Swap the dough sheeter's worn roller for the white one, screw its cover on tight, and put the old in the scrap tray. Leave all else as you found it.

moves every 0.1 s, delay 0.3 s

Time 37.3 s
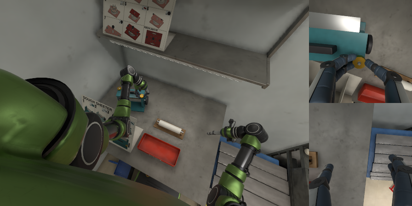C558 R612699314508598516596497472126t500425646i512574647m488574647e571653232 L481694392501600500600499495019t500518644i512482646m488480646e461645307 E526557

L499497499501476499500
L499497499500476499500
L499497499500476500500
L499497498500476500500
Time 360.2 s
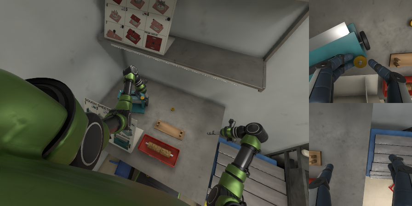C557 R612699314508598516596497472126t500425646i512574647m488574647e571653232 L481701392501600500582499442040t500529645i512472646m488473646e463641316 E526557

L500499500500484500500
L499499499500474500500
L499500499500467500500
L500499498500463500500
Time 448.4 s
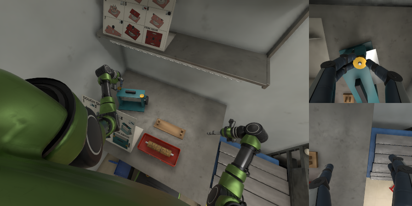C558 R612699314508598516596497472126t500425646i512574647m488574647e571653232 L436695410500600501553500585021t500520645i512482646m488480646e449642312 E526557

L500499498501524500500t500487496i500510497
L500499498500524500500t500486495i500511496m500510497
L500499498500524500500t500484493i500512495m500511496
L500499498500525500500
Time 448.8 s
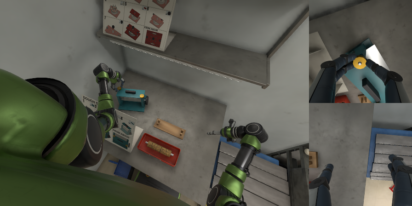C557 R612699314508598516596497472126t500425646i512574647m488574647e571653232 L435694410501600501577499563022t500520645i512482647m488480646e446639316 E526557

L500499498500525500500t500486495i500510497m500509497
L500499498500524500500t500485495i500511497m500510497
L500498498500524500500t500484494i500512496m500511497
L500499497500524500500
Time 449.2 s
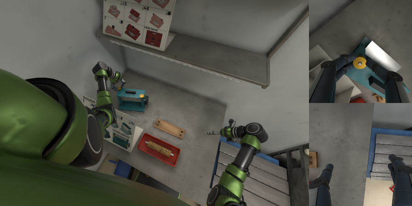C558 R612699314508598516596497472126t500425646i512574647m488574647e571653232 L435695410501600501592499538021t500520645i512483646m488480646e444635321 E526557

L500498498499525500500
L500499498499525500500
L500499498500524500500
L499499498500524500500
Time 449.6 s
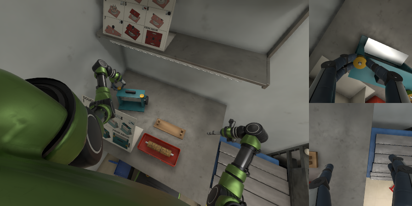C558 R612699314508598516596497472126t500425646i512574647m488574647e571653232 L435695411501600501599499511021t500520645i512483646m488481646e443631326 E526557

L499499497500524500500
L499499498500525500500
L499499498500524500500
L499498498500524500500
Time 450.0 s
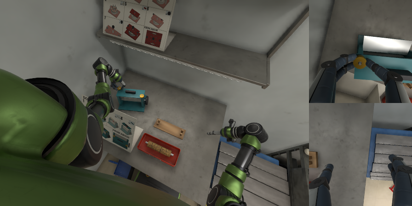C557 R612699314508598516596497472126t500425646i512574647m488574647e571653232 L435695411501600500598499482021t500520645i512483646m488481646e442626331 E526557

L499498498500524500500
L499499498500521500500
L499499498500517500500
L499498498500511501500
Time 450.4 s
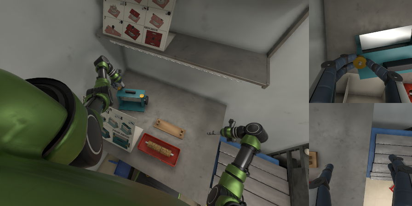C558 R612699314508598516596497472126t500425646i512574647m488574647e571653232 L435695411501600500589499455021t500520645i512483646m488481646e441620336 E526557

hold
hold
hold
Lt500488496i500509497m500508497
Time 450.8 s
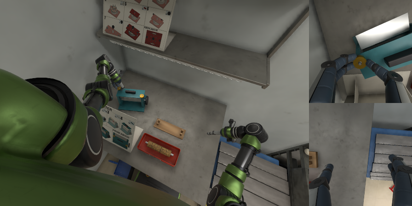C558 R612699314508598516596497472126t500425646i512574647m488574647e571653232 L435695411502600500581499441021t500520645i512483646m488481646e441617339 E526557

Lt500496499i500503499m500503499
Lt500501500i500499500m500499500
Lt500502500i500498500m500498500
Lt500503500i500497500m500497500
L500499498t500503500i500496500m500496500
L500499498500500500500t500508500i500490500m500493500
hold
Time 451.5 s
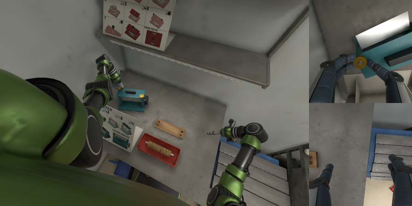C558 R612699314508598516596497472126t500425646i512574647m488574647e571653232 L435695411501600500581499441026t500523645i512481647m488479646e442616340 E526557

Lt500504500i500494500
Li500498500
L501498498500498500500
L501498499500492500500
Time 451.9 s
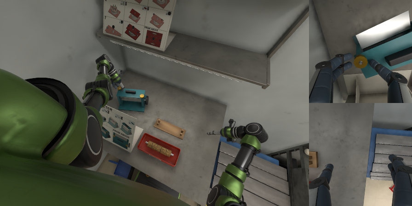C557 R612699314508598516596497472126t500425646i512574647m488574647e571653232 L435695411501600500581499441040t500530645i512472647m488473646e442616340 E526557

L500498499500484500500
L500498499500474500500
L500499498500466500500
L501499498500461500500
